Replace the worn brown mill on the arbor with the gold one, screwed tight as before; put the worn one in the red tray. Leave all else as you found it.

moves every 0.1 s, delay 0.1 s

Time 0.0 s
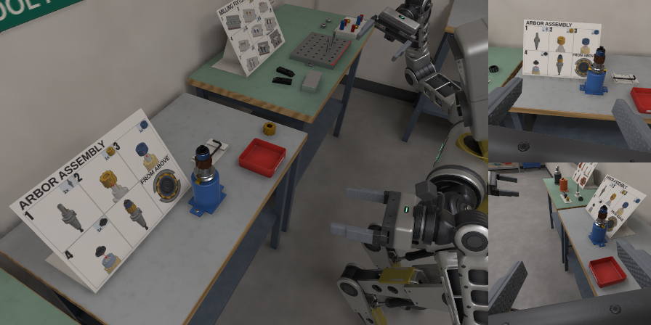C544 R596609480433534434426478564110e663655527 L548631351412525541546518587110e615678294

hold
R500498500 L500498500
R500493500e500493500 L500493500e500493500
R500486500e500486500 L500486500e501486500
R500479500e500479500 L500479500e500479500
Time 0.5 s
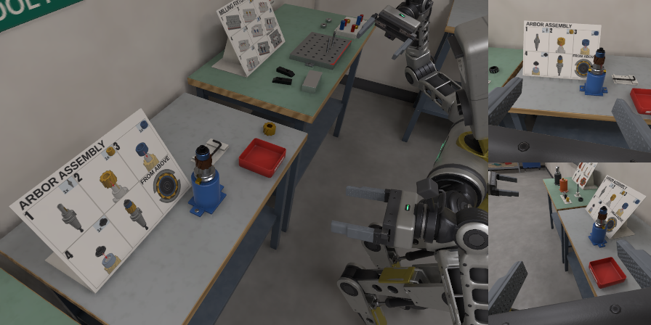C544 R596606480433534434426478564110e663652527 L548628351412525541546518587110e615675294

R500475500e499475500 L500475500e497475499
R500475500e499475500 L500475500e497475499
R500476500e499477500 L500476500e498476499
R500478500e499478500 L500478500e500478500
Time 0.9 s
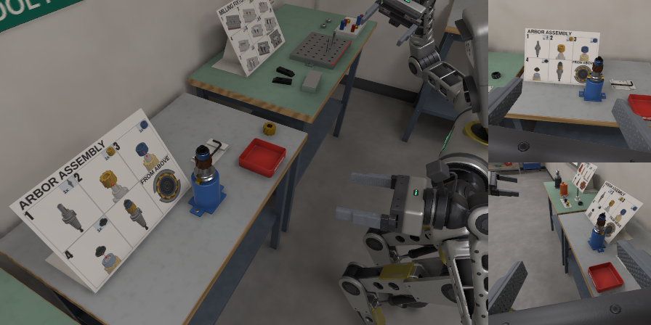C544 R596595480433534434426478564110e663642526 L548617351412525541546518587110e614664294

R500480500e500480500 L500480500e501480500
R500481500e500481500 L500480500e501481500
R500479500e500479500 L500479500e500479500
R500478500e500478500 L500479500e500479500
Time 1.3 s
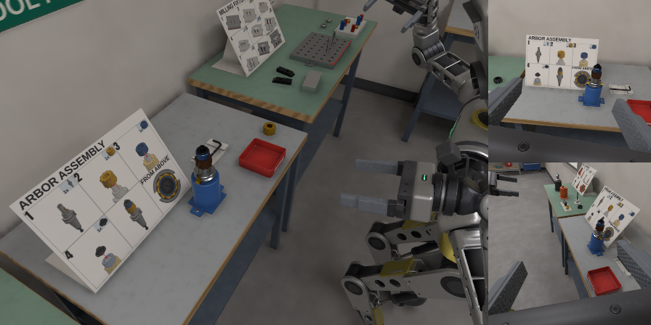C544 R596586480433534434426478564110e662633526 L548608351412525541546518587110e614655294

R500480500e501480500 L500480500e500480500
R500481500e501481500 L500480500e500481500
R500482500e501482500 L500482500e502482501
R500486500e503485501 L500487500e505487502
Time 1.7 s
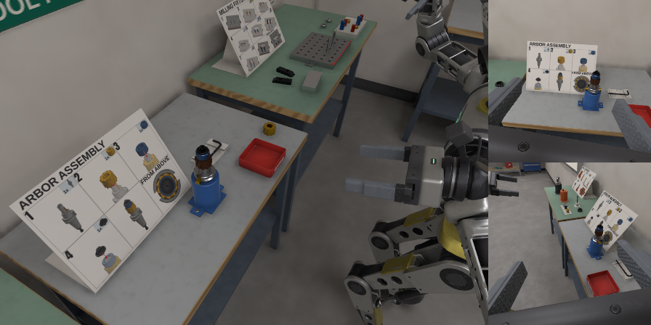C544 R596579480433534434426478564110e663626526 L548601351412525541546518587110e614649294

L500494500e504493502
hold
R500500500
hold
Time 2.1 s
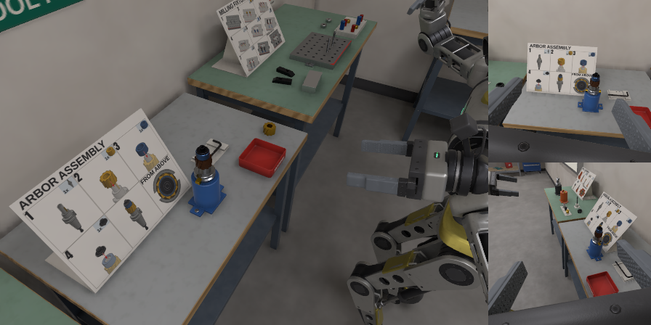C544 R596577480433534434426478564110e664623527 L548598351412525541546518587110e616645294

hold
R500499500 L500499500
B500500505
B501500516
B501500530
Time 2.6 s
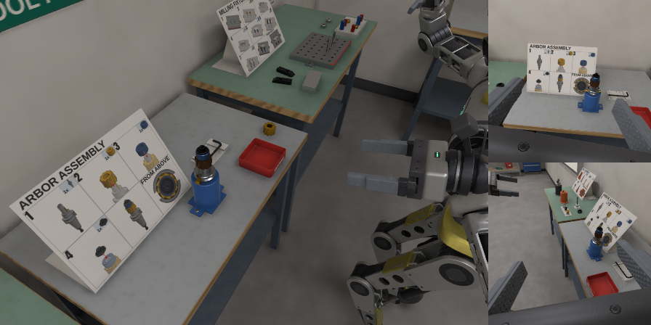C544 R595576479433534433426477563110e661622527 L548598350412525540545518587110e617645294

L500500499 B502500544
R499500499 B502500555
B502500564
L500500499 B502500570
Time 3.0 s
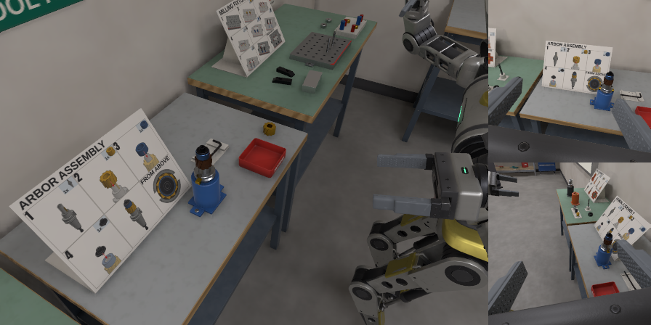C544 R584576470443534425418478552110e641622526 L556598335407525528533518593110e634645289

B503500574
B503500576
B503500575
B503501572
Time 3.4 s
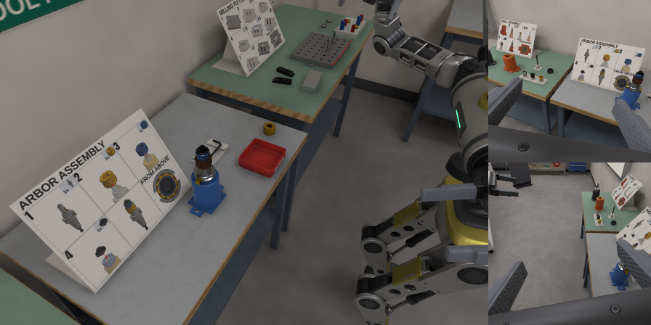C544 R570576453461534414408478533110e613622520 L573598315403525507511518598110e659646287

B503501566
B502500557
B501500546
B501500533
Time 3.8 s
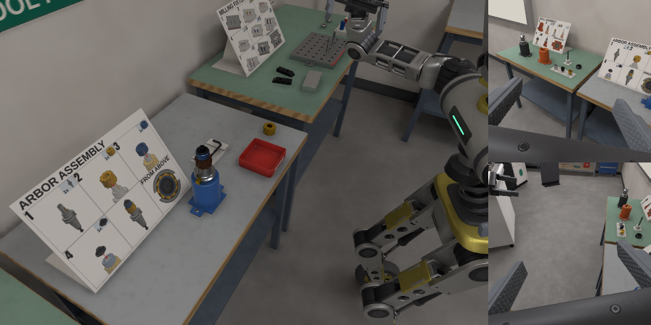C544 R562576435478534408404478515110e592622510 L589598300404525489493518598110e678646289

L499500501 B501500520
R500500501 B502500507
B509500496
B522500487
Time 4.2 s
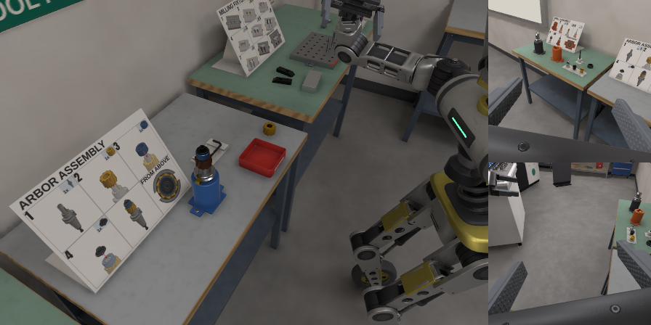C544 R560576431482534407403477510110e588622508 L594598297404525484488518598110e680645290

B537499480
B548499474
R498501501 L497500501 B556498469
B561498467
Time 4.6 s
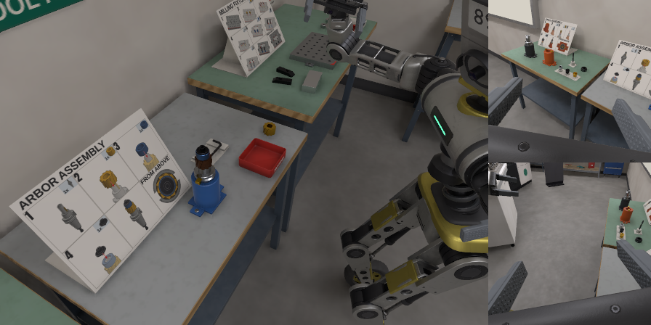C544 R545576438476534409404477517110e577622514 L571598303404525490495518598110e653645289

B562498466
B560498468
B554499471
B544499476
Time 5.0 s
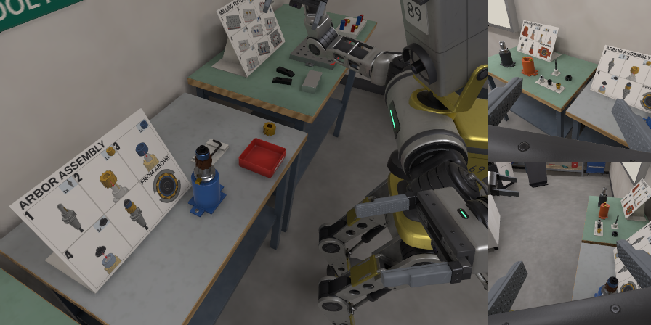C544 R523576451468534412406478526110e562622523 L534598314403525500504518598110e616645292

B532499482
L503500499 B519499489
hold
hold
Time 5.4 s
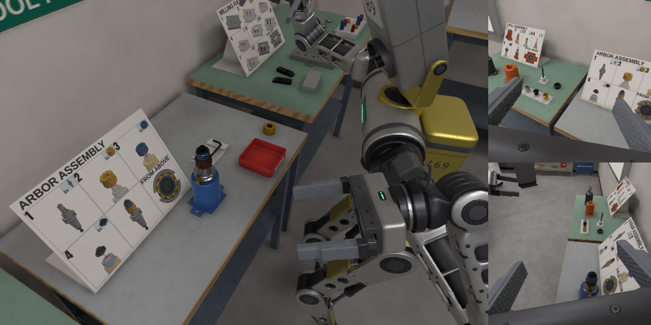C544 R513577458464534413407478530110e557622527 L518598320403525504509518598110e603645294

hold
hold
hold
hold
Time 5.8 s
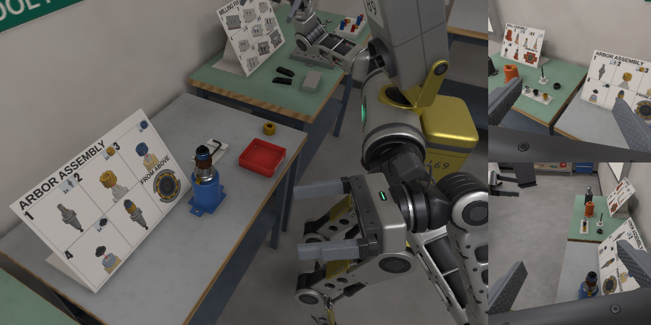C544 R514576458464534413407478530110e557622527 L519598320403525504509518598110e603645294

hold
R499503501502501498500 L499501502500502498500
R497510503504502496500 L498502505499505496500
R492526506507503494500 L496504510498510494500
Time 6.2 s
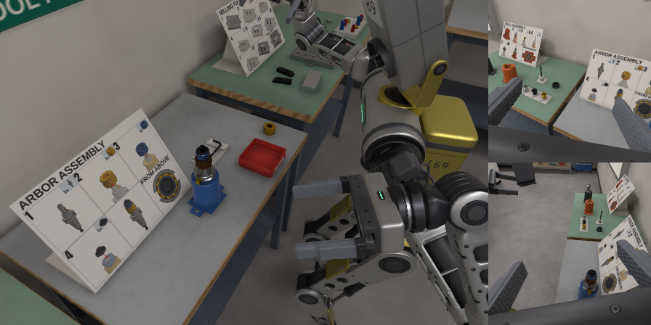C544 R513578458463537415407479531110e558622527 L519599321404528507513518598110e602644294

R487543509509504492460 L493506516498513491500
R484551511509504492460 L488508524498515490500
R483553512508504493460 L484510531498516490462
R483553511506503494482 L480514539498516490500
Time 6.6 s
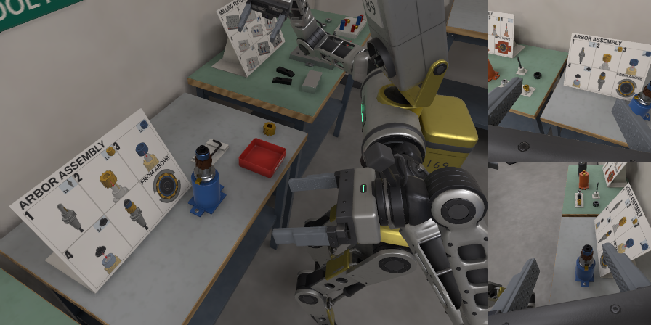C544 R507598463463551422407485534069e561628530 L514602330412541526535518592109e596638289

R483553511506503495500 L477515545498516491500
R483552512506503495500 L475516548498515492500
R483552512505502496500 L476517547499513492500
R483552511505502496500 L477518547499513493500
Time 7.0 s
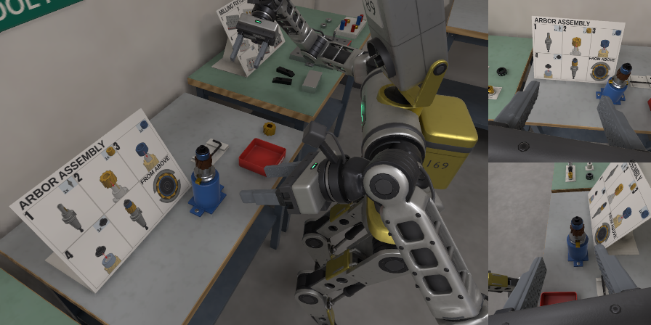C544 R499621467464560428408489536060e566637531 L503609350426553543557514581072e580627285

R483552510505503495500 L477517547499512494500
R484552510505503495500 L477517547500512495500
R484552511505502496500 L478518547500511495500
R484552511505502496500 L479519547500511496500
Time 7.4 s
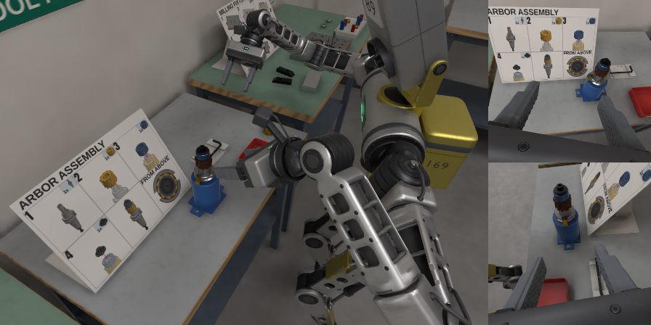C544 R492643472466567434408492539060e568644530 L493617370440559554571509570072e560619287

R483552510506503495500 L479520547500511496500
R483552509506503495500 L479521546500511496500
R484552509506503495500 L480522546500511497500e458494522
R484552510506503495500 L482523546500512497500e461497523
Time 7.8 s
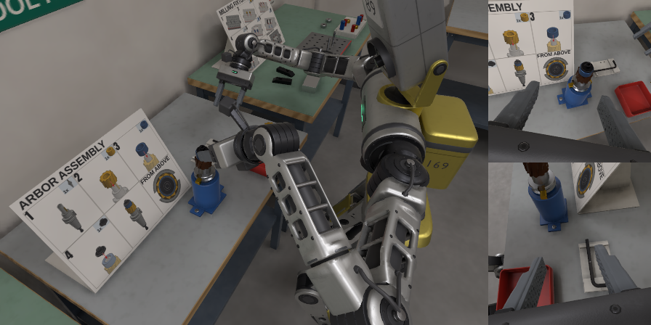C544 R485666476469575441409495542060e567649527 L484626390454563563582504557072e540617295

R484552509506503495500 L483524545500513497500
R485552507507503494500 L485527542500514498500
R486548505508504493500 L487527538501514499500
R490535503508504494500 L491522527501511499500
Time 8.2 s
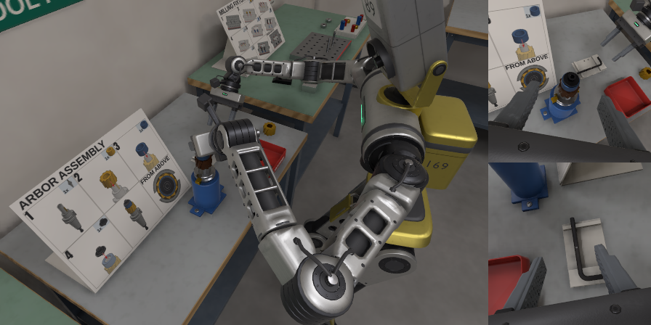C544 R478688479474583450411499545060e562653522 L478638408470564571592500539072e524619306

R494520501506503496500 L495514516500508500500
R498508500504502498500 L498506507
L499502501500501500500
R500500499
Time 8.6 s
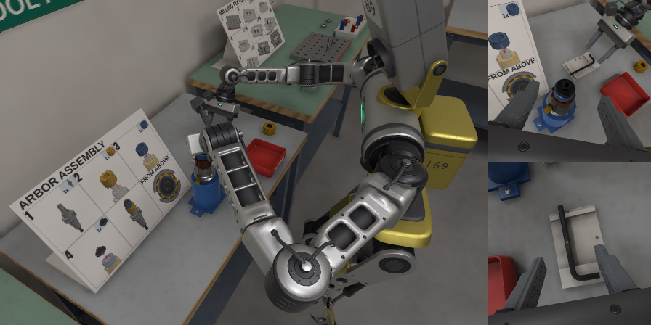C544 R477693479476587457412500548060e560654520 L477642413476564573595500532072e521621309

hold
L500499500
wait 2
L501499500
hold
